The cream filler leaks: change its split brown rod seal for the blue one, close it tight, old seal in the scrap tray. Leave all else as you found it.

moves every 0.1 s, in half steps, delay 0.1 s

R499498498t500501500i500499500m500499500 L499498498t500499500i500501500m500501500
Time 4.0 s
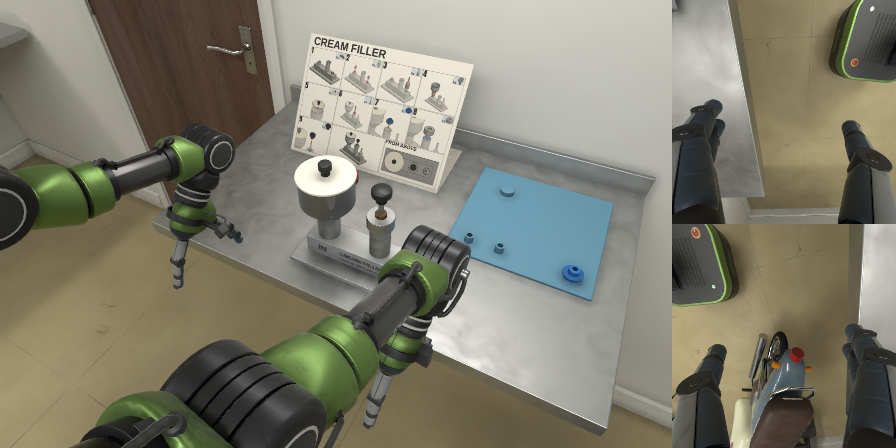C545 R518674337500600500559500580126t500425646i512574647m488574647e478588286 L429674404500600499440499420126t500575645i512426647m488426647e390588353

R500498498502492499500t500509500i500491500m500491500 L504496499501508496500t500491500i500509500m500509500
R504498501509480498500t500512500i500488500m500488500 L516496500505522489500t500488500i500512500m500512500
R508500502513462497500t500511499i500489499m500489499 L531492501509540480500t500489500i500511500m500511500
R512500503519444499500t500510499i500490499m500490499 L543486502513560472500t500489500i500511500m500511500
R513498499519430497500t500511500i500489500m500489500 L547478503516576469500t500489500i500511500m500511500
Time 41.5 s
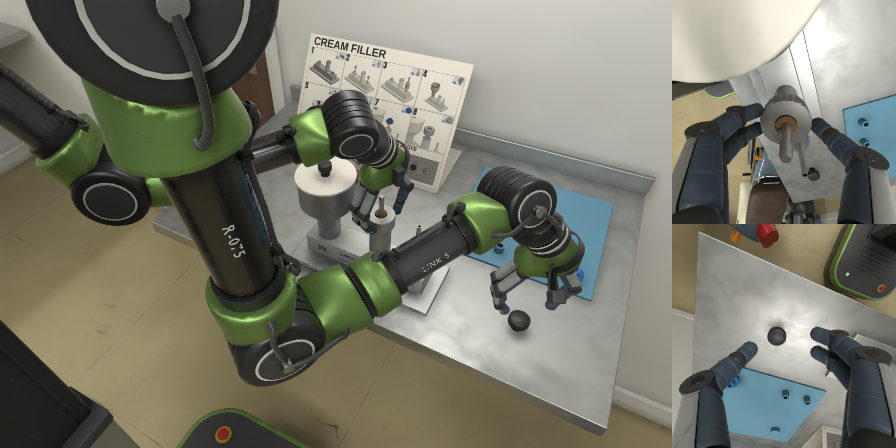C545 R571659363500600501400500505058t500462646i512537646m488537646e477615325 L515650405499600500584501555051t500538646i512469647m488471647e417605381

L498498500500412498500t500483497i500512497m500511497
L498498500500364500500t500475492i500519494m500518494
L500498500500340500500t500474492i500520494m500519494
L498498500502332499500t500473492i500522494m500521494
L496496499504336499500t500479495i500516496m500516496
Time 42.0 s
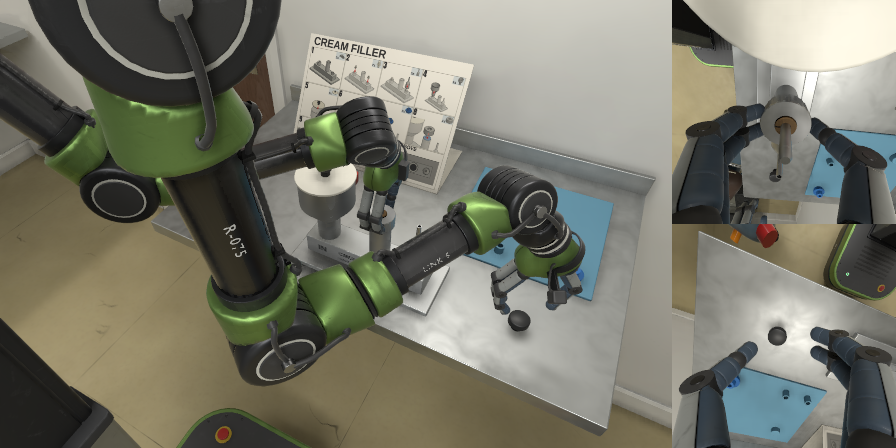C545 R571659363500600501400500505058t500462646i512537646m488537646e477615325 L515650405499600499538502592044t500533644i512472646m488473646e421603380

L496496499504376501500t500493499i500506499m500505499
L496496499504432501500t500501500i500499500m500499500
L496496499501516502500t500502500i500498500m500498500
L496496499502586500500t500503500i500496500m500496500
L496496499500634500500
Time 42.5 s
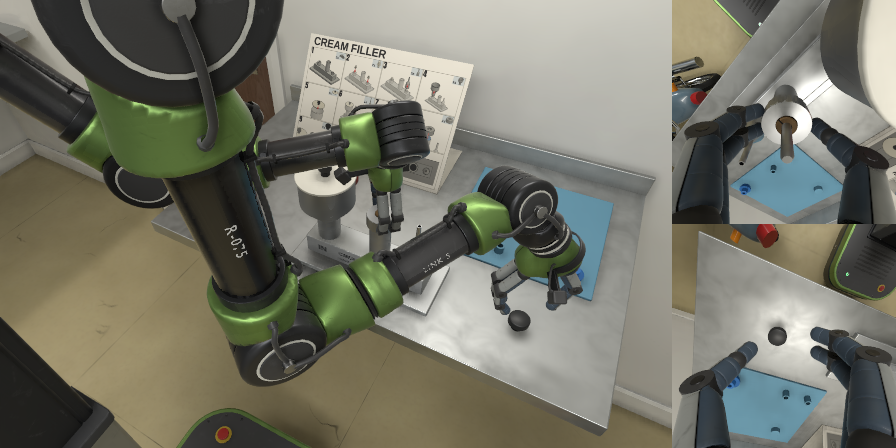C545 R571659363500600501400500505058t500462646i512537646m488537646e477615325 L516650405500600500486500599049t500537645i512470647m488472646e432596380

L496496501500658498500
L496496501500666498500
L497496503503662497500t500500501i500504500m500503500
L499496504503620495500t500496500i500503500m500502500
L501496502501564494500t500487498i500509498m500509498
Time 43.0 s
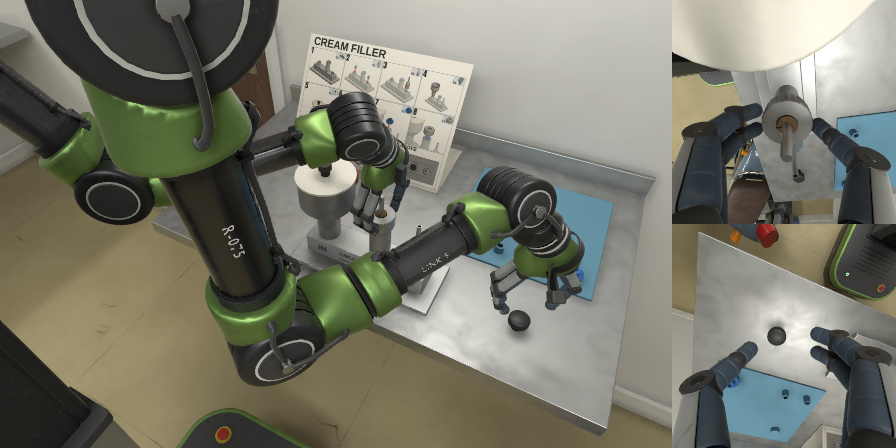C545 R571659363500600501400500505058t500462646i512537646m488537646e477615325 L515650405498600500576502565052t500538645i512469647m488470646e419604381

L500498500501482496500t500478495i500516496m500515496
L498498500500412500500t500475492i500522494m500520494
L498498500500364500500
L499498498500340500500t500474492i500523494m500521494
L498498500502332499500
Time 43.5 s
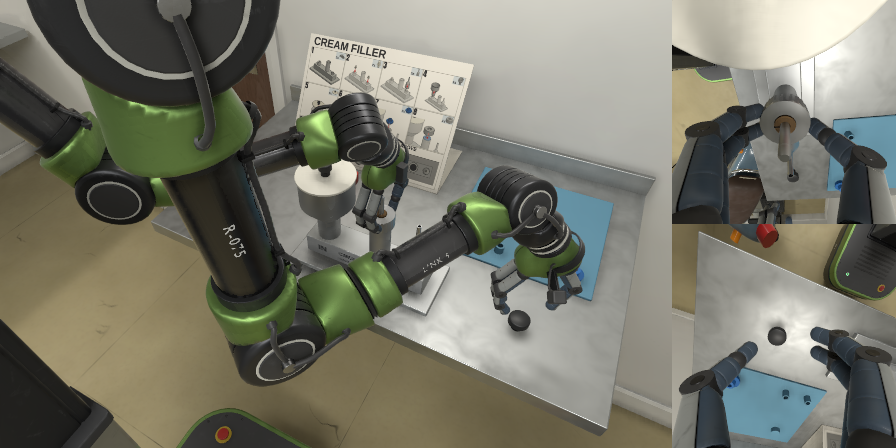C545 R571659363500600501400500505058t500462646i512537646m488537646e477615325 L515650405499600499557501582044t500533644i512471646m488473646e419604381

L496498499504336499500t500480495i500517496m500516496
L496496499504378501500t500493499i500505499m500505499
L495498497504434501500t500501500i500499500m500499500
L495498497502516500500t500502500i500497500m500497500
L495498497500586500500t500502500i500496500m500496500
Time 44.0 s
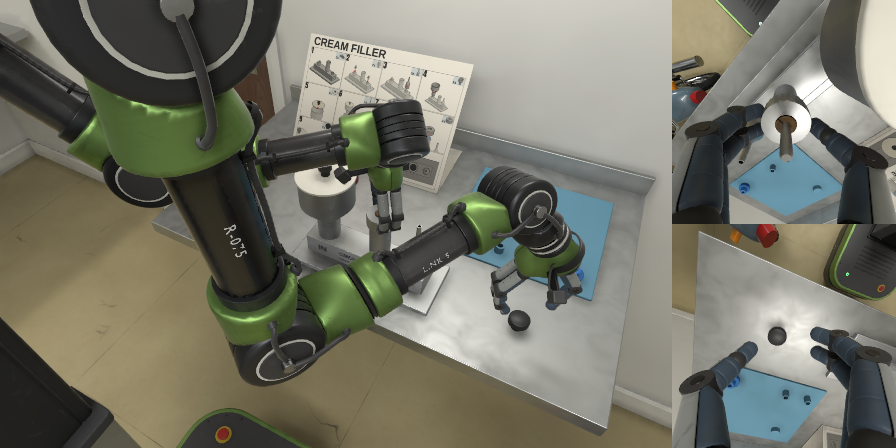C545 R571659363500600501400500505058t500462646i512537646m488537646e477615325 L516650405500600500479500598047t500535645i512470646m488472646e432596380

L495498497500634500500
L496496499500658500500
L498496501502666499500
L499496504503662497500
L501496504503620495500
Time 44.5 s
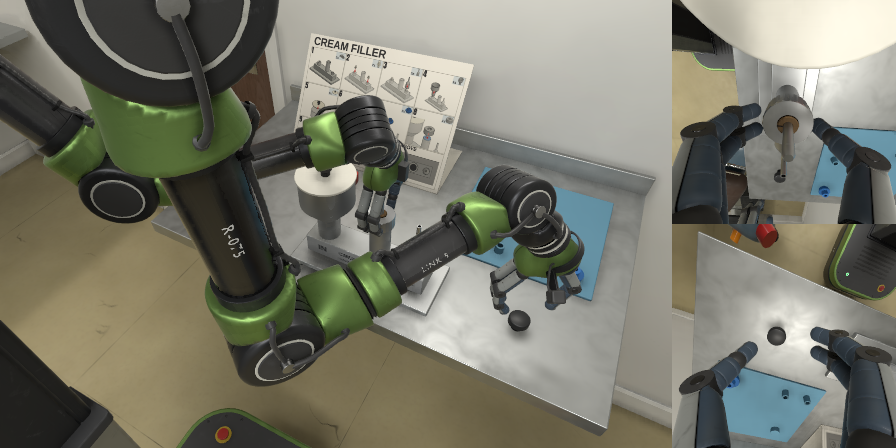C545 R571659363500600501400500505058t500462646i512537646m488537646e477615325 L515650405498600499561502579053t500538645i512467646m488469646e421603380

L501496504501572494500t500498499
Lt500499500i500498500m500497500
Lm500496500
hold
Lt500500501i500499500
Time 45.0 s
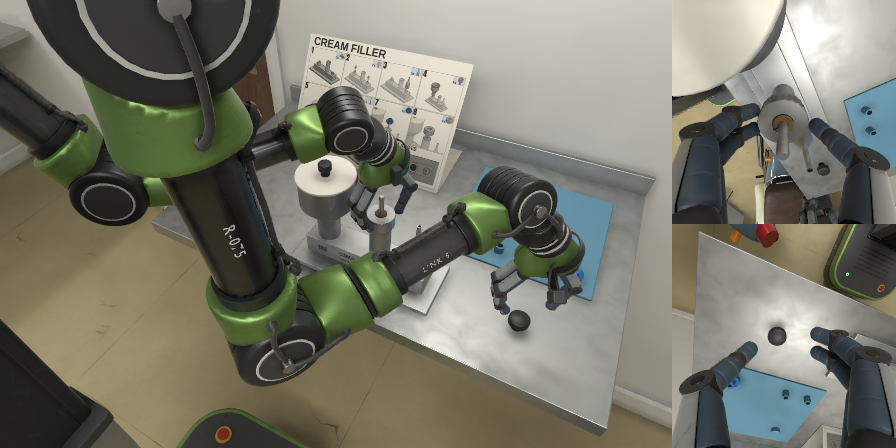C545 R571659363500600501400500505058t500462646i512537646m488537646e477615325 L516650405500600501588500547054t500536644i512466646m488466646e415606382

hold
Lt500496501i500504500m500504501
Lt500495500i500505500
L496498499500492500500t500495500i500505500m500505500
L497500497500450502500t500495500i500499500m500505500
L497500497500402502500t500491498i500507499m500507499
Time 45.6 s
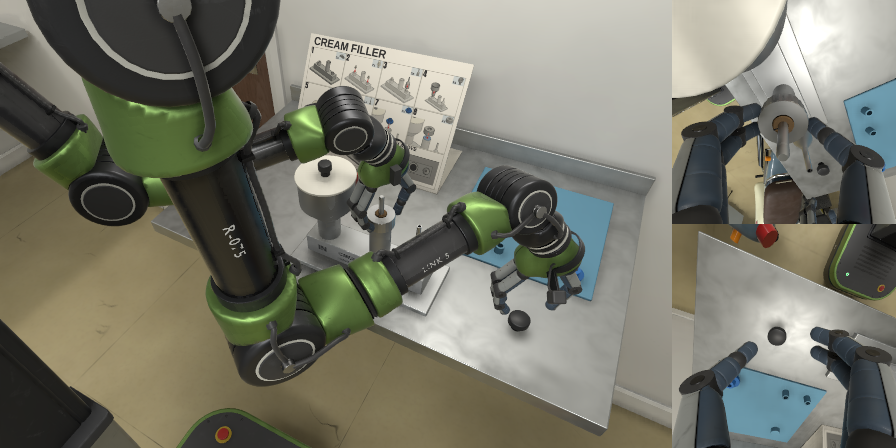C545 R571659363500600501400500505058t500462646i512537646m488537646e477615325 L516650405500600500587500549048t500533646i512468647m488469647e415606382

L497500497500362500500t500480494i500515496m500514496
L497500497502340500500t500472490i500522494m500519494
L496498499502332499500i500519495
L497498497504336501500t500479494i500514497m500513497
L497496497504378501500t500493498i500505499m500504499
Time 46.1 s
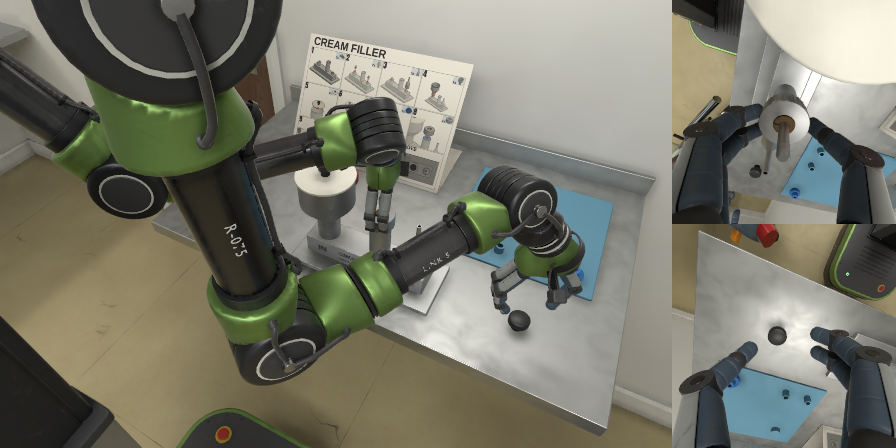C545 R571659363500600501400500505058t500462646i512537646m488537646e477615325 L516650406500600499517501599044t500532645i512470646m488472646e425601380

L497498497504434501500t500501500i500499500m500499500
L495498497502516500500t500502500i500497500m500497500
L495500497500586500500t500502500i500496500m500496500
L495500497500634502500t500502500
L494498499500658500500
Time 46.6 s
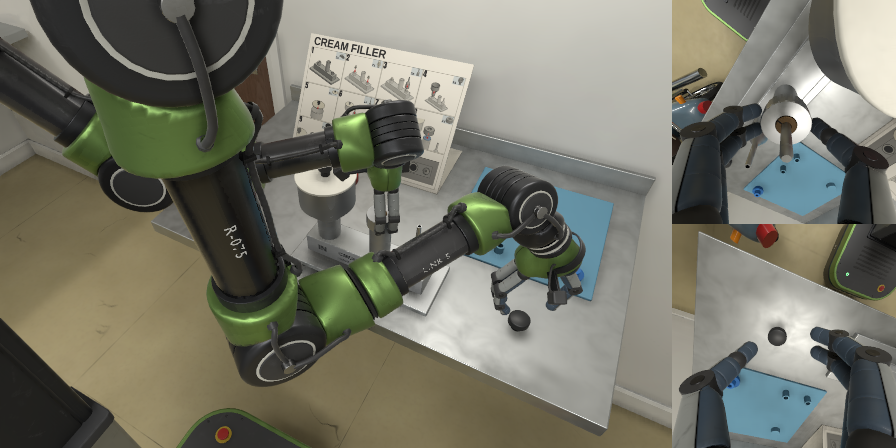C545 R571659363500600501400500505058t500462646i512537646m488537646e477615325 L516650405500600499502501600052t500536645i512467646m488469646e430597380

L496496501502666499500
L498496501501662496500i500504501m500503501
L500494502503620495500m500504501
L501494502501564494500i500504500m500504500
L500494502501482496500t500497500m500502499
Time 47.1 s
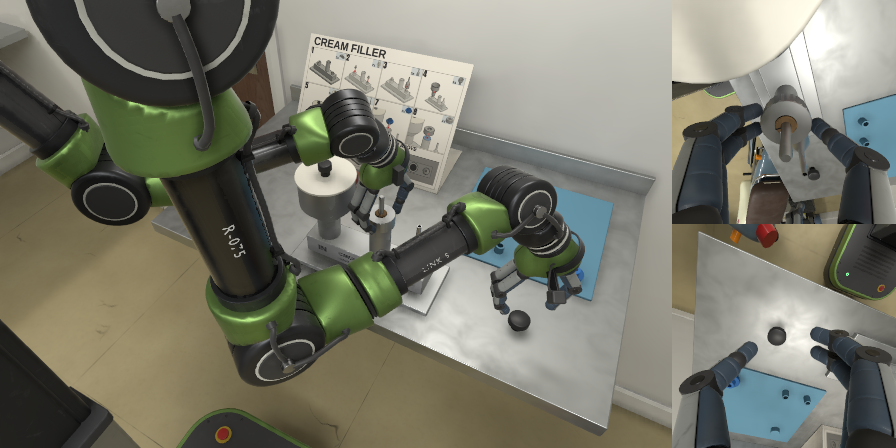C545 R571659363500600501400500505058t500462646i512537646m488537646e477615325 L515650405499600500584501555051t500537645i512469647m488470647e417605381

L498494500500414500500t500488498i500508498m500507498
L498492500500364500500t500479495i500516496m500515496
L500490498502340500500t500474492i500521494m500520494
L500488498502330499500t500474492i500519495
L500488498504336499500t500473492i500520494m500520494
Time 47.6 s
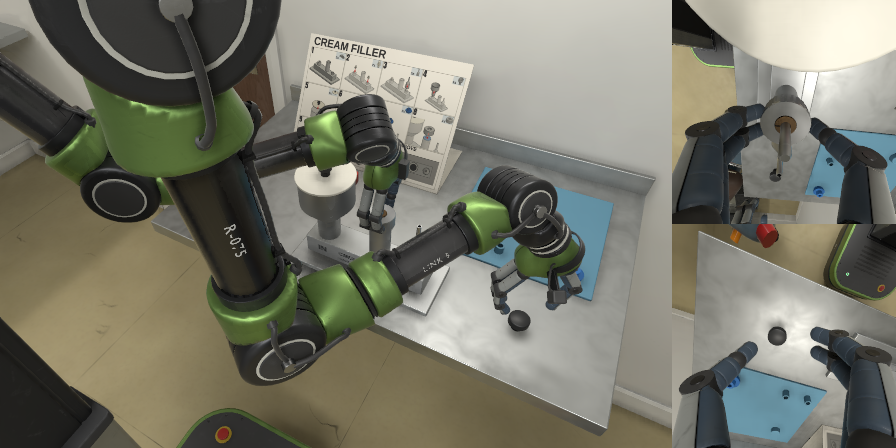C545 R571659363500600501400500505058t500462646i512537646m488537646e477615325 L515650405499600499538502592044t500533644i512472646m488473646e422603380

L498486500504376499500
hold
L497488497504466501500
hold
hold
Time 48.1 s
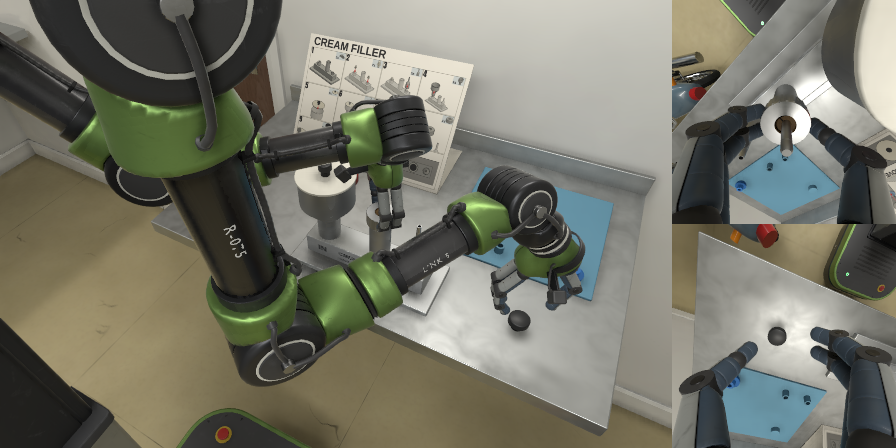C545 R571659363500600501400500505058t500462646i512537646m488537646e477615325 L515649405500600500475500597044t500533644i512472646m488473646e433595380

hold
L496478499500502500500t500476493i500518495m500518495
L496458499500510500500t500479495i500515496m500515496
L498444501500524500500t500482496i500513497m500513497
L500442502500538500500t500484497i500512497m500512497
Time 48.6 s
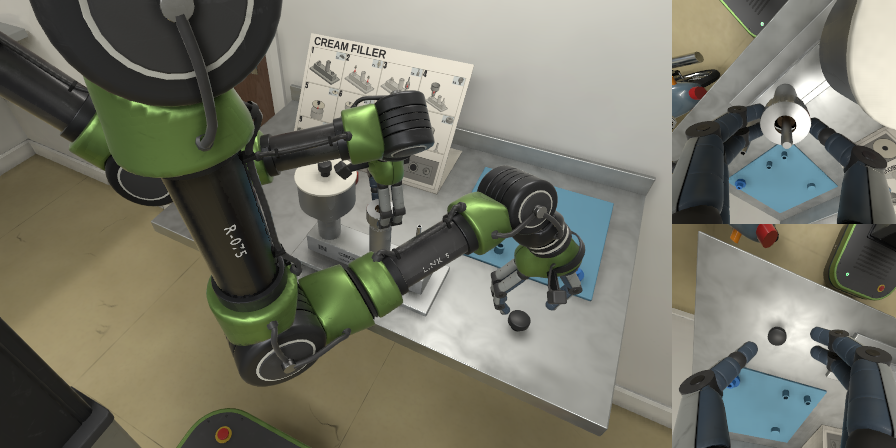C545 R571659363500600501400500505058t500462646i512537646m488537646e477615325 L515645405499600500477500597044t500533644i512472646m488473646e433595380

L500444502500548500500t500486498i500511498m500511498
L502444500500554500500t500487498i500510498m500510498
L500444498500556500500
R496496501500498500500 L499446496500558500500t500488498i500510498m500510498
R481486512500494500500 L498446493500558498500i500509498m500509498
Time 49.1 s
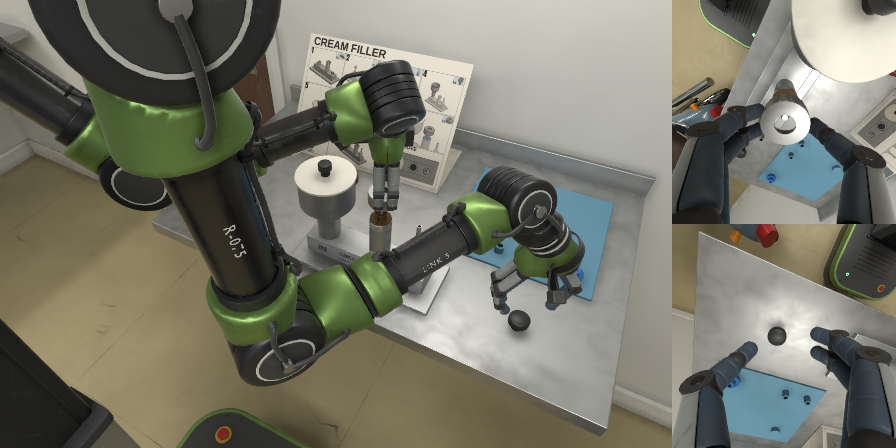C545 R571659363500600501400500505058t500462646i512537646m488537646e477615325 L516635406499600500508500600045t500533645i512471647m488472646e431597380

R461472525500488500500t500504500i500496500m500496500 L495444497500554498500t500489498
R435452548500478500500t500505500i500495500m500495500 L481432512500538498500
R415436567500470500500t500505499i500495500 L461422532500518500500
R400424580500464500500t500505500i500495500m500495500 L429416554500502500500
R390420586500458500500t500505500i500495500m500495500 L400422572500492500500
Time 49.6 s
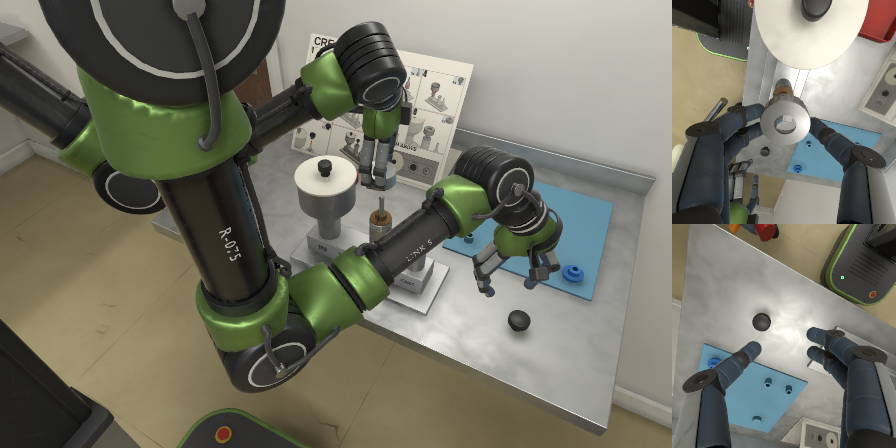C545 R562652370500600500400500494049t500466645i512532646m488533646e474615324 L514623407500600500534500594045t500534645i512471647m488472647e427599381

R385418591500456500500t500501500i500499500m500499500 L371438579500486500500
R380416594500454500500t500504499i500496500m500497500 L354458579500484500500
R378416593500452502500t500501500i500499500m500498500 L342480572500482502500
R376418591501450502500t500504500i500497500m500497500 L335498566500482502500
R378424591501448502500t500499500i500499500m500501500 L330514552500482502500
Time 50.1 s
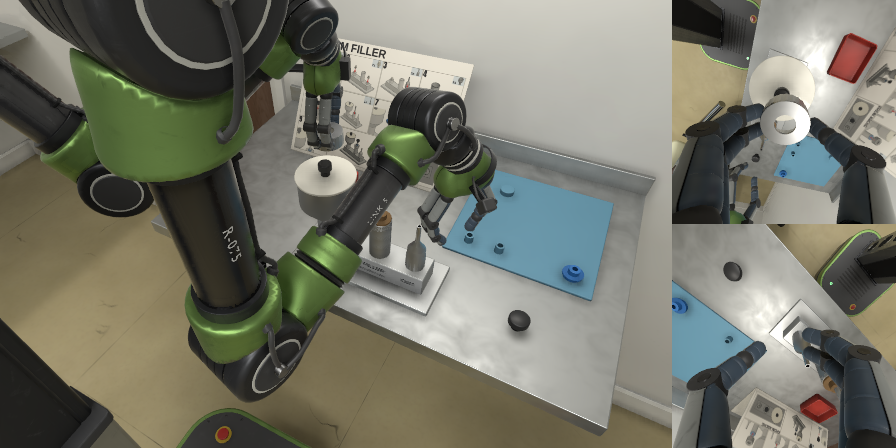C545 R540637388500600500406500465040t500471645i512528646m488528646e471615321 L490614422501600500527500596045t500534645i512471647m488472647e417605385

R378432591501448502500t500499500i500501500m500500501 L331526540501484502500
R386454585501452502500t500499500i500501500 L332540528501484502500
R397480573501460502500 L337552519501482502500
R423516553500472502500 L341562510500482500500
R449548531m500500499 L349566501500482500500
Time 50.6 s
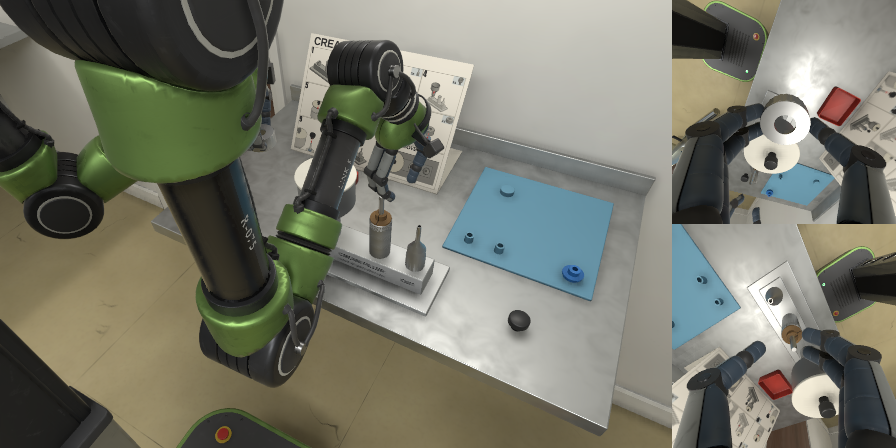C545 R519628403500600500421500439040t500471645i512528646m488528647e474615324 L459620429500600500516500599045t500534645i512471647m488472647e394613383

R474568514500492500500 L368562492500484500500
R491576504502496500500 L395552484500486502500
R500576500 L432534485
R502572499
R502562499
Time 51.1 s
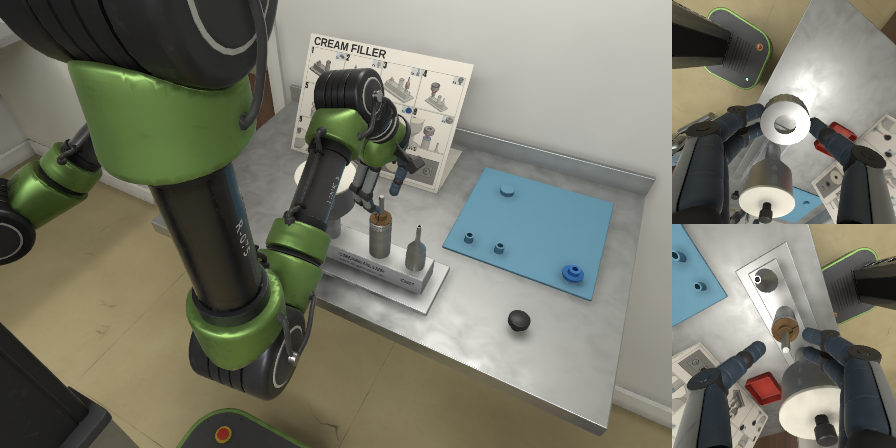C545 R515640406500600500425499434040t500471645i512528646m488528646e472615320 L437631428500600500507500600045t500534645i512471647m488472647e371615372

R500548498t500504500i500496500m500496500
R499530496t500511500i500488500m500489500
Rt500511500m500489500 L497500497
Rt500511500i500488500m500489500
Rt500499500i500500499m500501500
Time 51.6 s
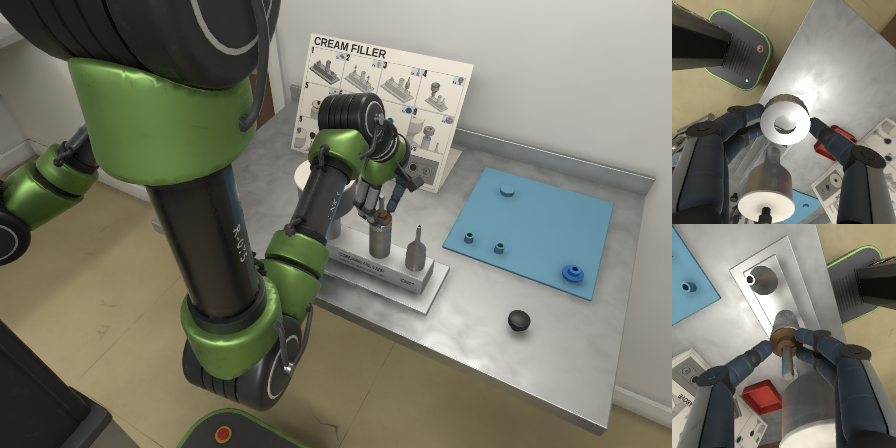C545 R515648406499600500425499434022t500481645i512520647m488519646e471615317 L436631428500600500506500600045t500534645i512471647m488472647e369615371

Rt500500498i500498498m500501499
Rt500503498i500497498m500500499
Rt500505498i500496498m500499499
Ri500495498m500498499
Rt500504498i500494498m500497499
Rt500505498i500493498
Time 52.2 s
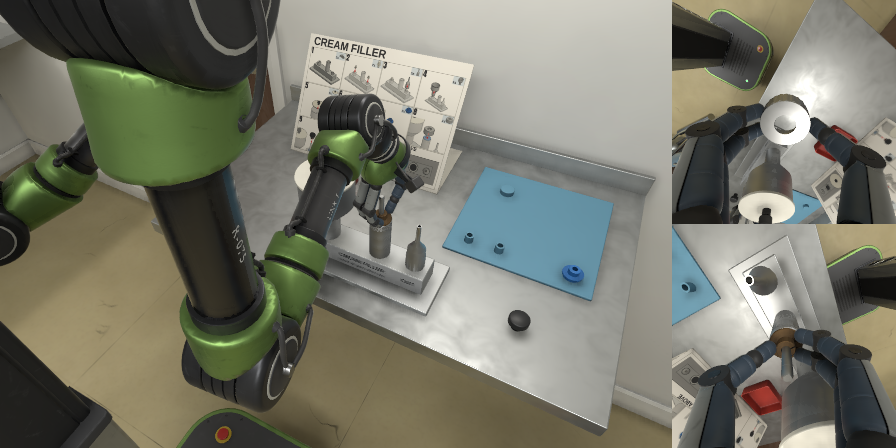C545 R515648406499600500425500434019t500483644i512520646m488517645e471615317 L436631428499600500506500600045t500534645i512471647m488472647e369615371

L500498498
Rt500506498i500491497m500495499
hold
hold
R496474499
R494450499i500491498 L499498498
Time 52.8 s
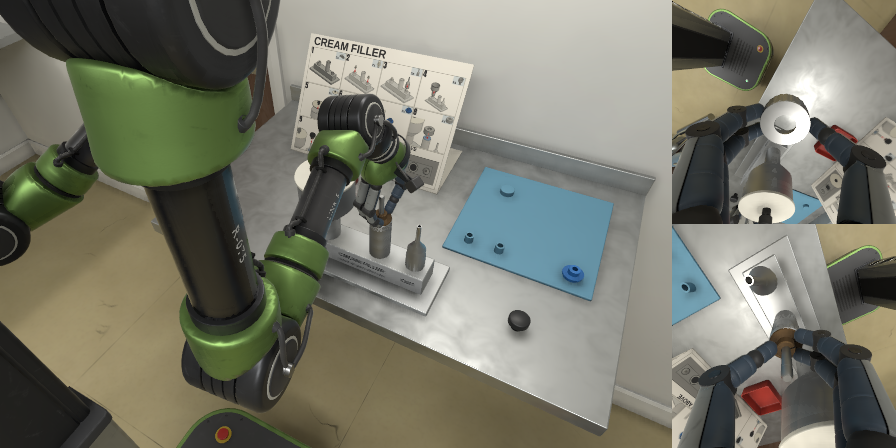C545 R515648406499600500425500434017t500484643i512520646m488517645e471615317 L436631427499600500506500600045t500534645i512471647m488472647e369615371

R495426497
R495414495t500504499i500496499
R495410495t500502500i500500501
R497408497
R498410500t500503500m500495499
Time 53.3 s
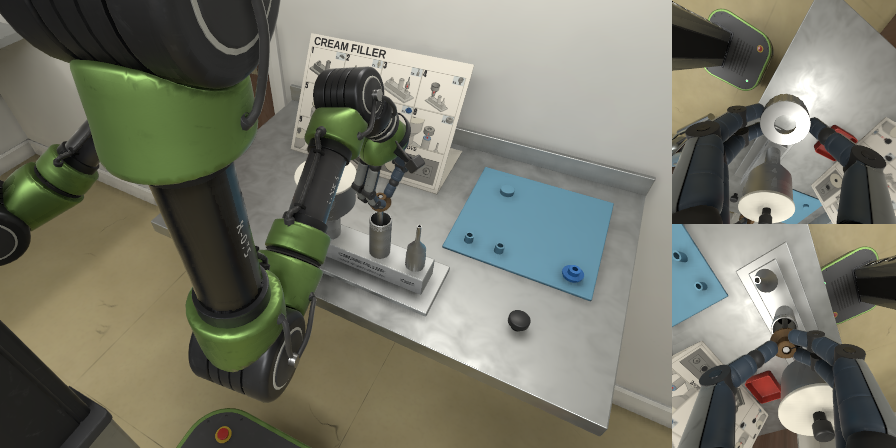C545 R514636406500600500425500434014t500485643i512513645m488517645e472615320 L436631427500600500506500600045t500534645i512471647m488472647e369615371

R500416508t500502500m500496500
R501436537t500501500i500501500m500497500
R502460575500496500500t500502500i500499500m500496499
R498494617500494500500
R492522648500492500500i500499500
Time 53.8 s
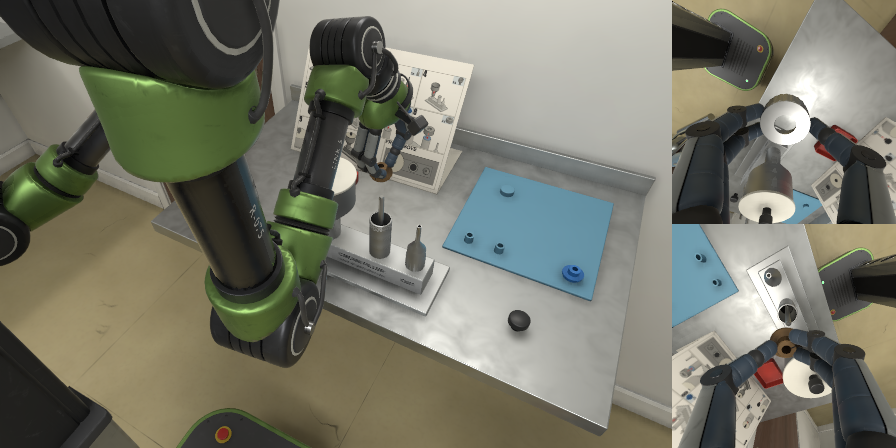C545 R515622410500600500425500434015t500484644i512514646m488517646e476615331 L436631427500600500506500600045t500534645i512471647m488472647e369615371

R476542661500492500500t500503499
R460556661500494500500t500505499i500499500m500495499
R444568657500494500500t500506498i500498499m500494498
R433578652t500506498i500497499m500493498
R425588644502496500500t500507497i500496498m500492497
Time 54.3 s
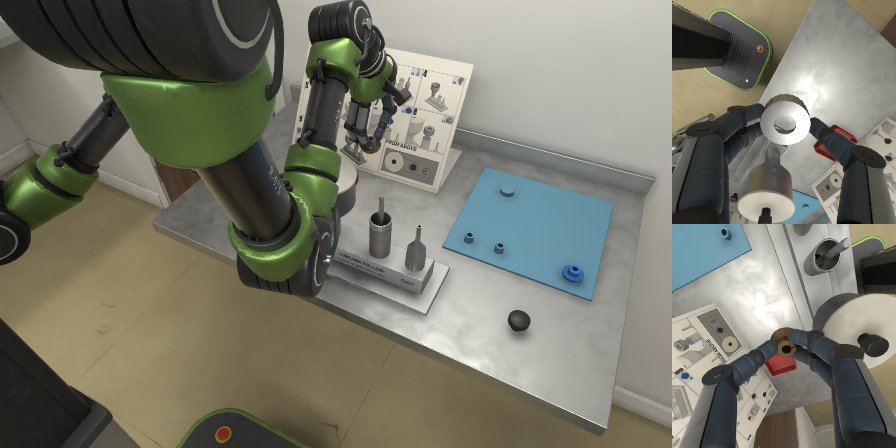C545 R510629439499600499428499431013t500485645i512514646m488517646e480611351 L437631428499600500506500600045t500534645i512471647m488472647e369615371

R419598634504496501500t500508497i500495498m500491497
R414608621504496499500
R411618610504496499500m500490497
R414630590502496499500
R420636571502496500500t500508497
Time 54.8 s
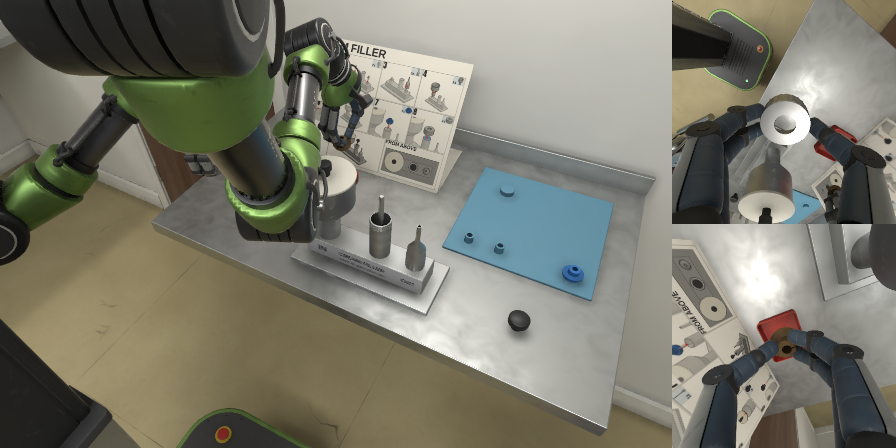C545 R496647465500600499430499429012t500486644i512513645m488517646e477604367 L436631428499600500506500600045t500534645i512471647m488472647e369615371

R443626546
R468606527
R487572511
hold
hold
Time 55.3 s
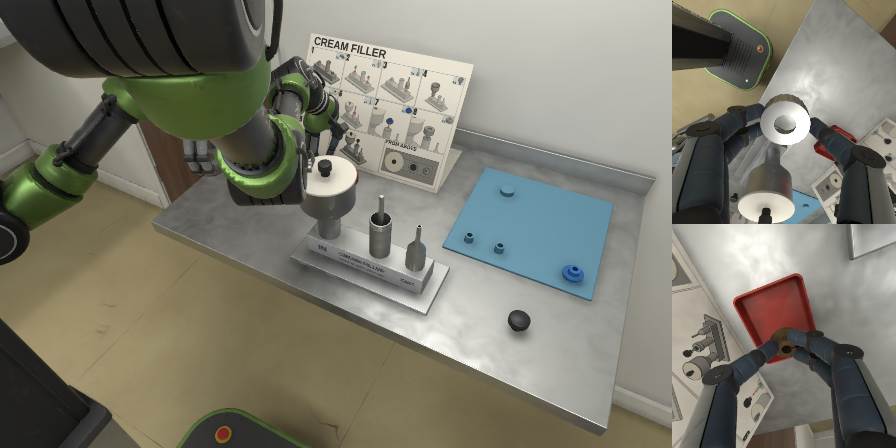C545 R485669475500600499431499428012t500486644i512512645m488516646e474598377 L436631428500600500506500600045t500534645i512471647m488472647e369615371

Rt500505498i500499500m500492497
hold
hold
hold
hold
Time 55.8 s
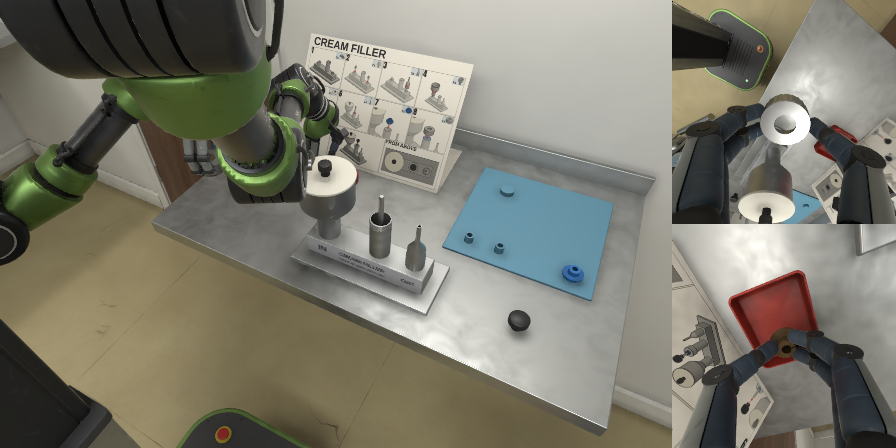C545 R485672475499600500431499428013t500485644i512513646m488516646e474598377 L436631428500600500506500600045t500534645i512471647m488472647e369615371

R501500496
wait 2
R511514497
R519530497
R519546499
R513550499
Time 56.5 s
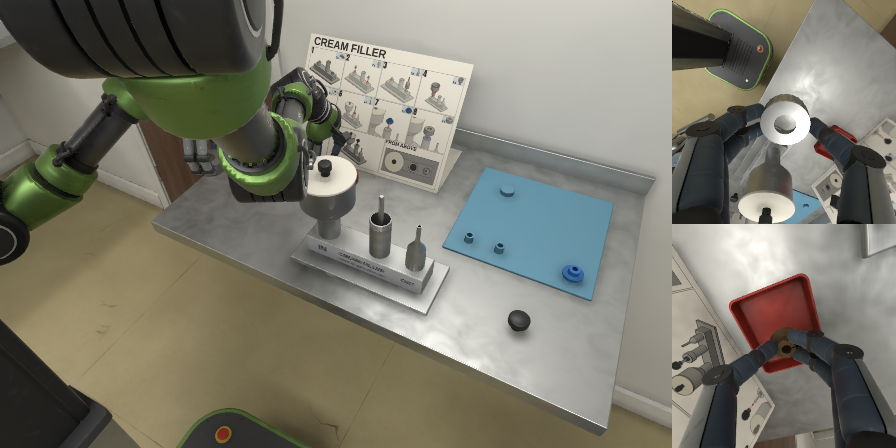C545 R487674475499600500431499428013t500485644i512513646m488516646e474598378 L436631427500600500506500600045t500534645i512471647m488472647e369615371

R506544500
R505534497t500504499m500494498
R503520495t500501500i500499500m500498500
Rt500499500i500501500m500501500
R501502494t500498500i500502500m500502500
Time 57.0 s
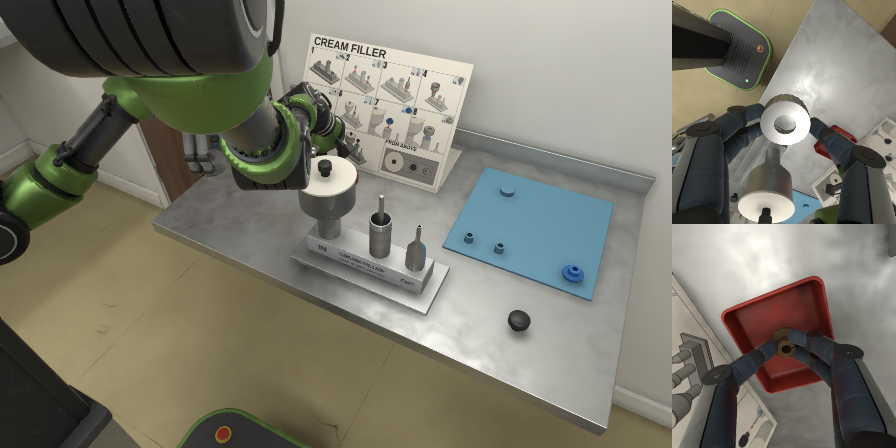C545 R488682475499600500431499428014t500484645i512513646m488517647e475595381 L436631428500600500506500600045t500534645i512471647m488472647e369615371

Rt500497500i500504500m500503500
R501500496500502500500t500496500i500505500m500504500
Rt500491500i500510500m500510500
Rm500511500
Ri500507501m500511501
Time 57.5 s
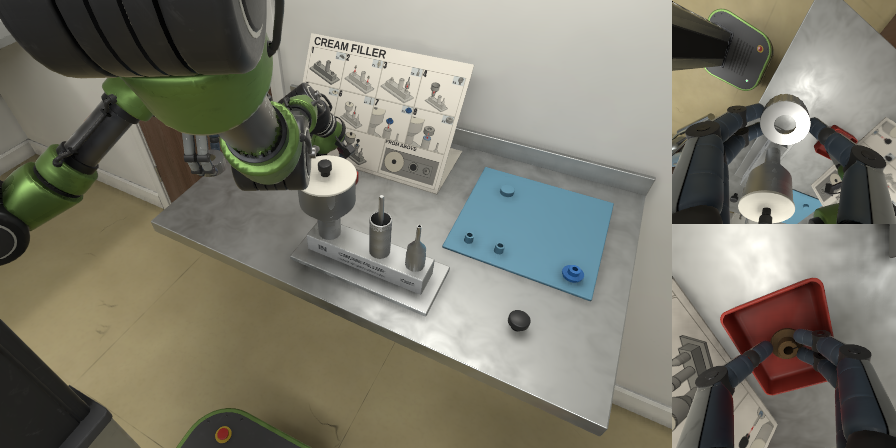C545 R489682475499600500430499428028t500477645i512521646m488523646e475595381 L436631428500600500506500600045t500534645i512471647m488472647e369615371

Rm500503501
Rm500498500
R500494498t500499501
R500476498
R502454499
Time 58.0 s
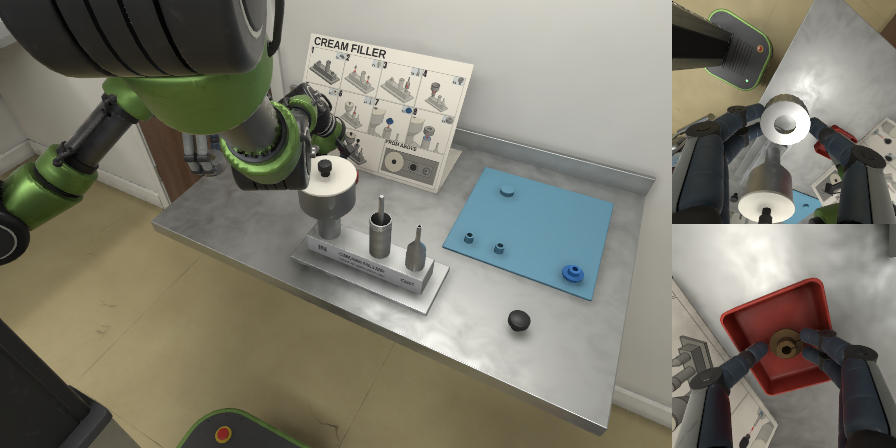C545 R489682475499600500430499428036t500473645i512525647m488527647e475595381 L436631428500600500506500600045t500534645i512471647m488472647e369615371

R503432495m500499500
R511422490
R536424470500504500500
R568432451500510500500t500496500i500504500m500503500
R603444427500516500500m500504500
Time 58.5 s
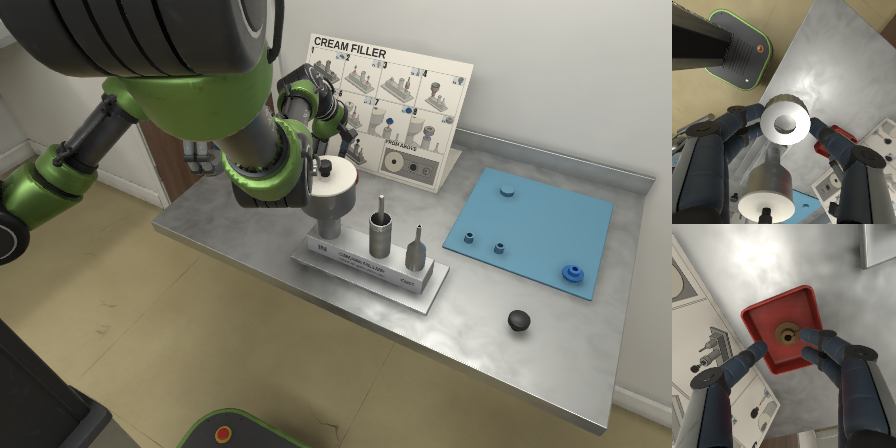C545 R491670473499600500430500429036t500473646i512526647m488526646e475599376 L436631428500600500506500600045t500534645i512471647m488472647e369615371

R628454410500520500500i500504500
R644466404500522500500
R648476401500522500500
R650484402498522500500
R650490402498522500500
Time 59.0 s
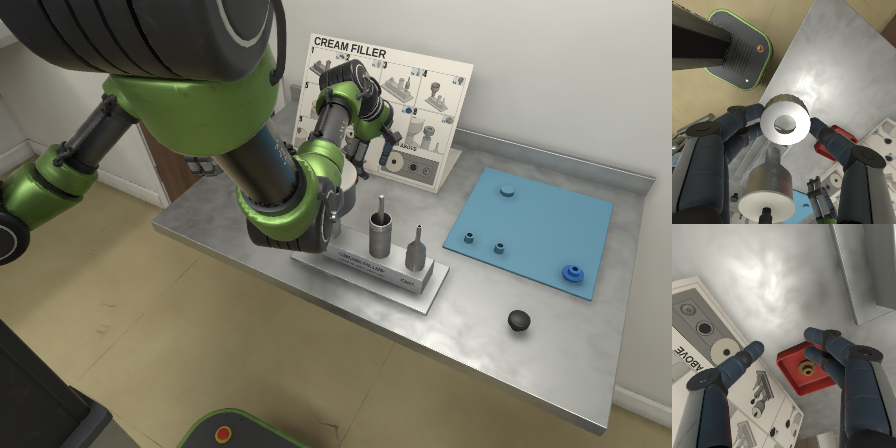C545 R516663457499600501421500439044t500469646i512530647m488530647e482606363 L436631427500600500506500600045t500534645i512471647m488472647e369615371

R651492400499522498500
R649494397500522498500
R649492397500524498500
R649492397500524500500
R651494400500522500500
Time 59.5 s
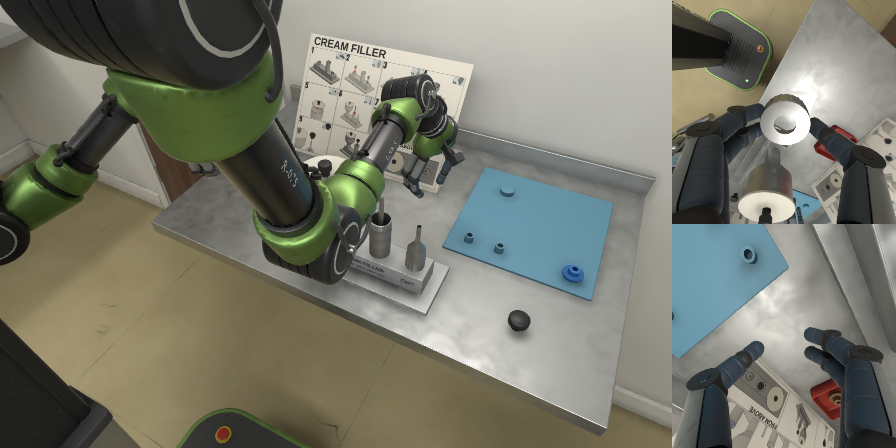C545 R545661439499600501413499451044t500469646i512530647m488530647e489609354 L436631427500600500506500600045t500534645i512471647m488472647e369615371

R650498395498522500500
R650502395499522498500
R652504394499522498500
R654506396500522498500
R656508397500522498500
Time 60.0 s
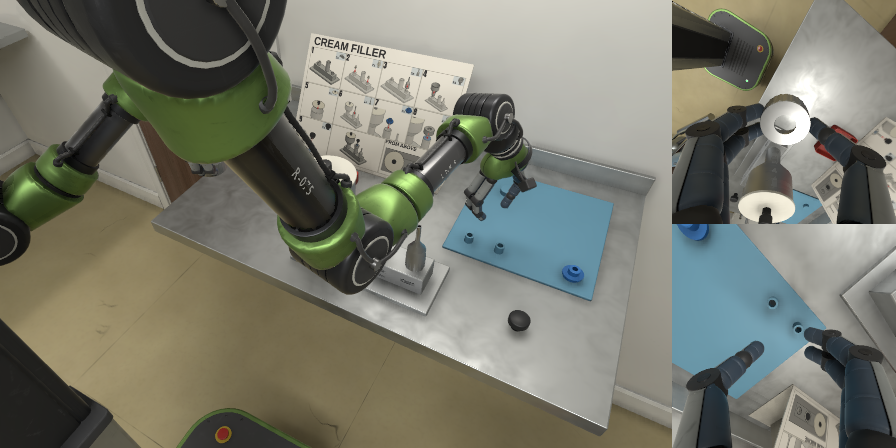C545 R574662420499600500407499464044t500469646i512530647m488530647e497608350 L437631427500600500506500600045t500534645i512471647m488472647e369615371

R655514399500522498500
R652522402499520498500
R638534411499518498500
R620544423500516498500
R581554446
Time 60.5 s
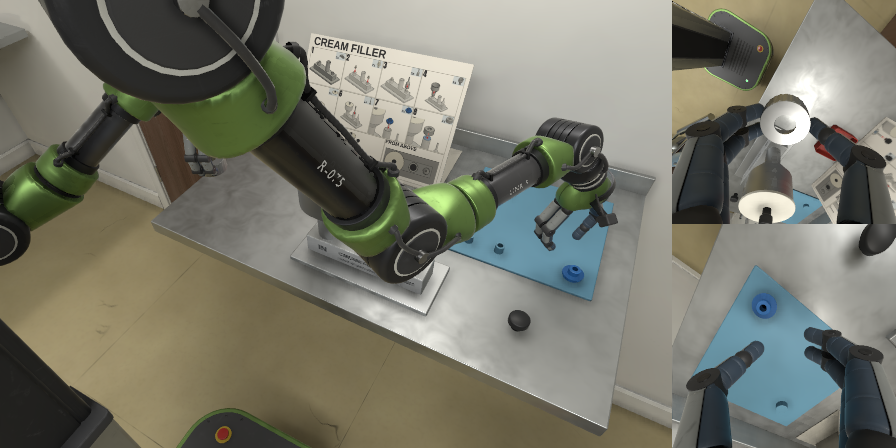C545 R603666402499600500403499477044t500469646i512530647m488530647e513602350 L437631427500600500506500600045t500534645i512471647m488472647e369615371

R545554468
R514540485
R501522494
hold
hold
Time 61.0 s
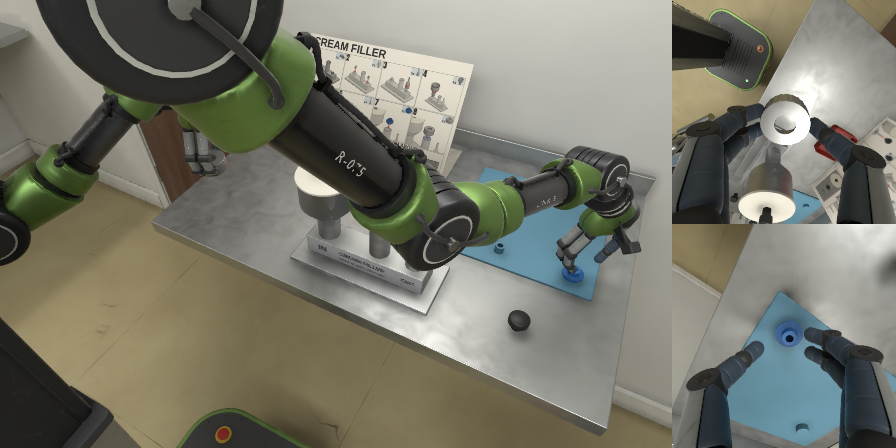C545 R611674397499600501402500480044t500469646i512530647m488530647e521597351 L437631427499600500506500600045t500534645i512471647m488472647e369615371

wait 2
R496498499
R496502499
R492516500
R488532499
R488540499
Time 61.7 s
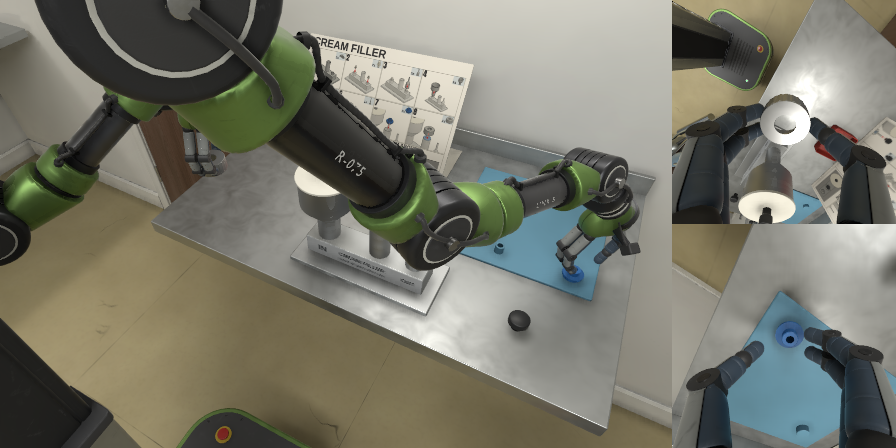C545 R611675397500600501402500480044t500469646i512530647m488530647e521597351 L437631427499600500506500600045t500534645i512471647m488472647e369615371

R490538498500502500500t500505500i500495500m500496500
R494526499t500513500i500488500m500488500
Rt500513500i500488500m500488500
Rt500513500i500487500m500488500
Rt500501500i500494500m500493500
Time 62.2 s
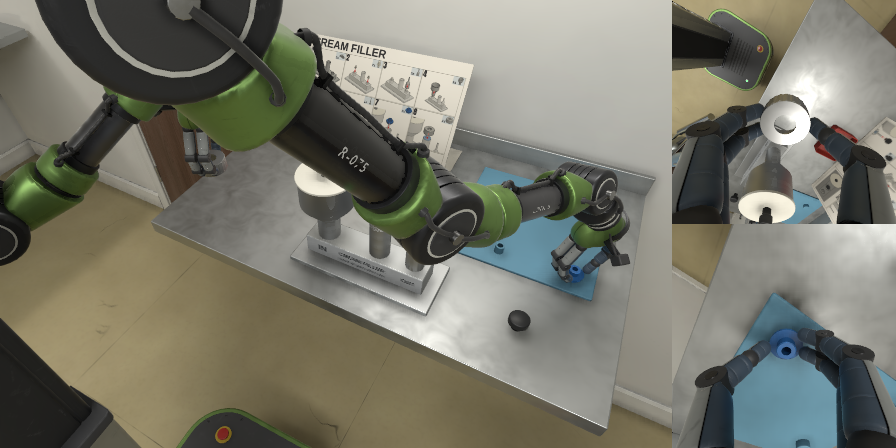C545 R610682397499600500402500481026t500479646i512521647m488523647e523596352 L437631427499600500506500600045t500534645i512471647m488472647e369615371

Rt500502499i500498499m500498499
Rt500505498i500496498m500496498
R500502500t500510496i500493497m500493497
Rt500512496i500491497m500490497
Rt500511496m500490497
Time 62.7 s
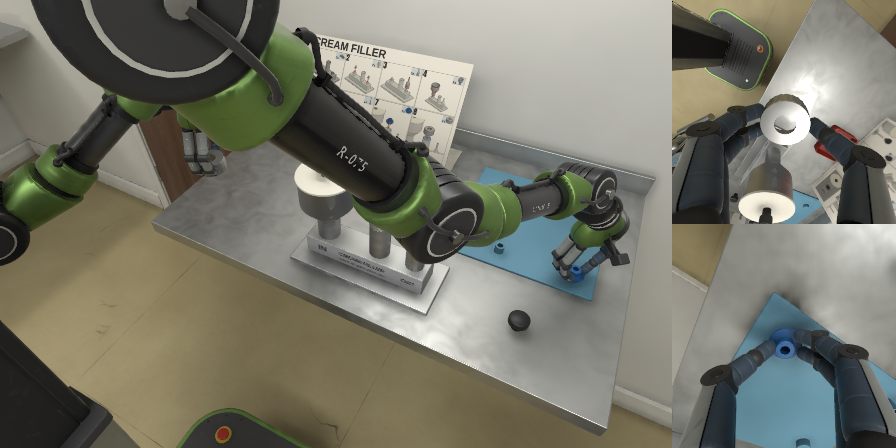C545 R610681397500600501402500481021t500483645i512519647m488522647e523596352 L437631427499600500506500600045t500534645i512471647m488472647e369615371

R498496500
R499476498
R496450499
R485422502500498500500
R463402507
R426390508500494500500
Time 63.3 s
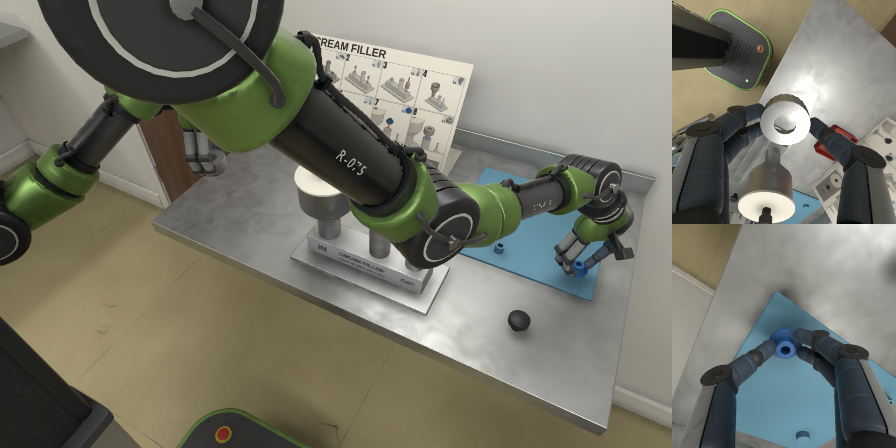C545 R610676397500600500402500481020t500483645i512519647m488522647e521598351 L437631427499600500506500600045t500534645i512471647m488472647e369615371

R393386508500490500500
R367390512500488500500
R355396517500486502500
R349402520500484502500
R347406519500482502500
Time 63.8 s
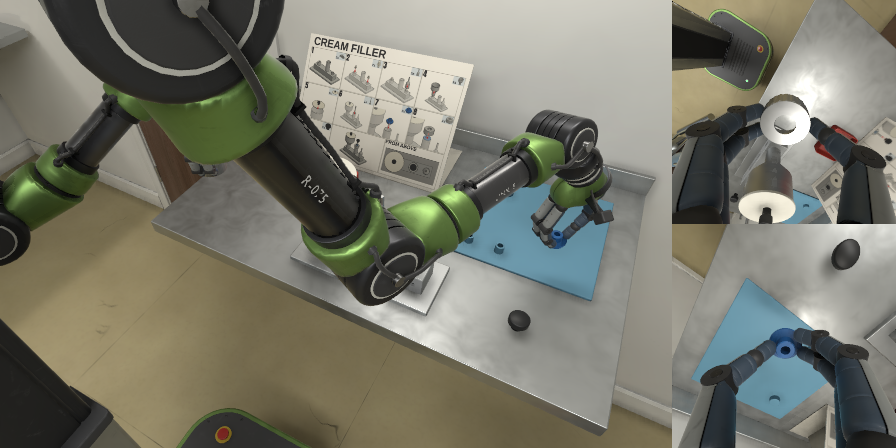C545 R592656399500600501403501476020t500483645i512519647m488522647e504607345 L437631427499600500506500600045t500534645i512471647m488472647e369615371

R341408518500480502500
R337410517500478502500
R335412516500476502500
R334414514500474502500
R332420512500472502500
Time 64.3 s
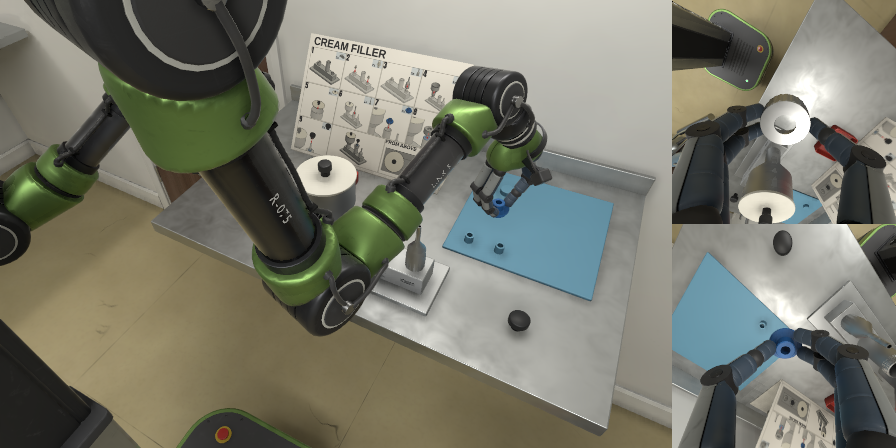C545 R563639403500600501407501463020t500483645i512519647m488522647e488612339 L437631427499600500506500600045t500534645i512471647m488472647e369615371

R330428511500470502500
R330438511500466502500
R334448512500464502500
R352472508500464502500
R377498504500470502500
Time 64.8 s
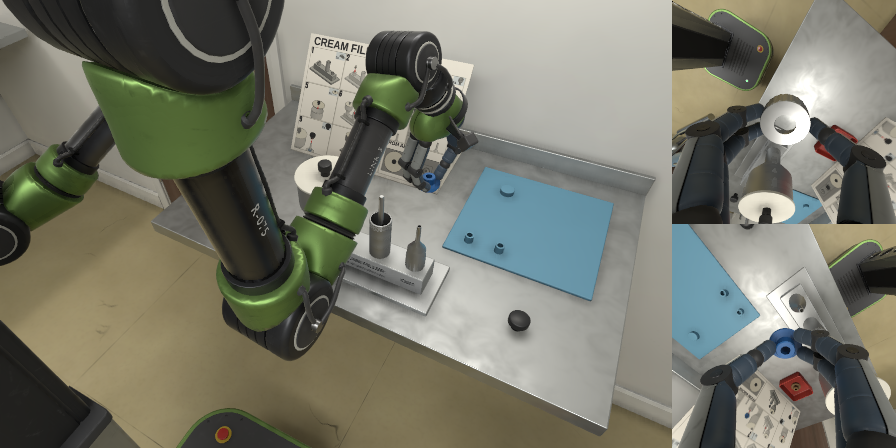C545 R531626405501600501416501446020t500483645i512519647m488522647e478614332 L436631427499600500506500600045t500534645i512471647m488472647e369615371

R419524502500478502500
R454538501
R482534500t500509497i500492497m500491497
R492522500500498502500t500507498i500494498m500493498
R496510499
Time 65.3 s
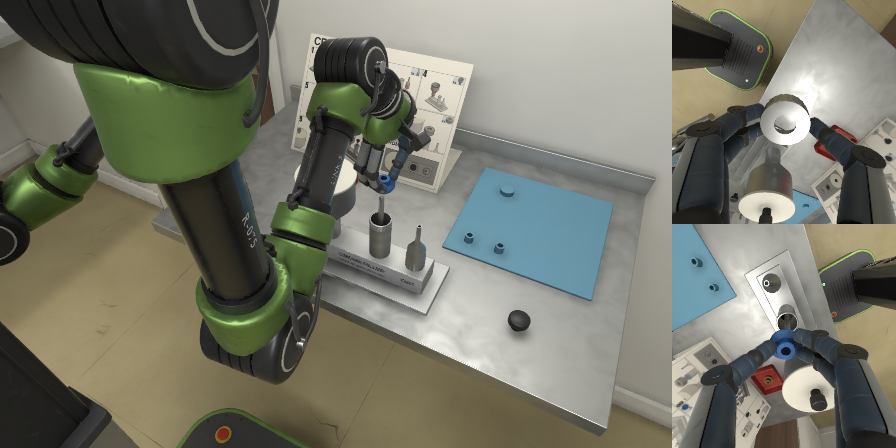C545 R516628406500600500424500434020t500483645i512518647m488521647e474615325 L436631427500600500506500600045t500534645i512471647m488472647e369615371

hold
hold
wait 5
R499500498
R497504495
R498508493
